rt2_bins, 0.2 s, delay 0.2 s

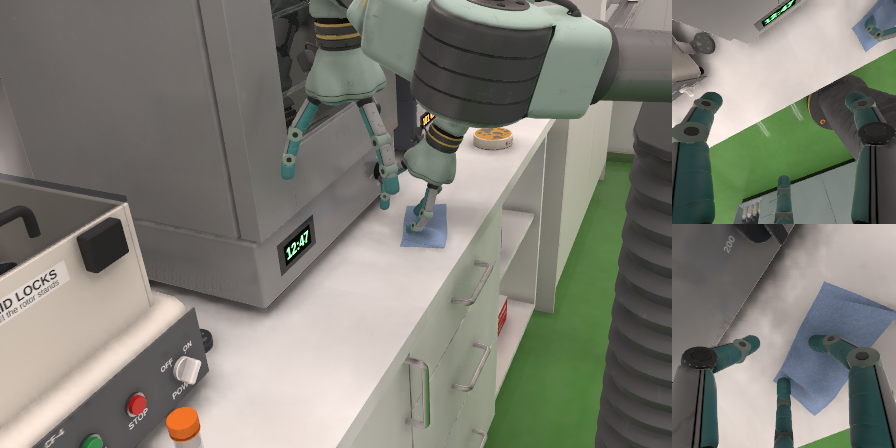R 572 3 35, 42 9 -90, -88 -18 -43, 63, tips 0 -39 146, 34 20 147, -34 20 147. L 513 300 262, 0 0 -100, 0 -100 0, 142, tips 0 82 147, 71 -41 147, -71 -41 147. Camera 151 970 582, 45 -76 -47, -88 -47 -9

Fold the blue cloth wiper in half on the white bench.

0 129 128 126 128 128 128 141 128 128 128 128 128 128 128 128 128 128 128 128 128 128 128 0 128 128 128 128 128 128 128 128 128
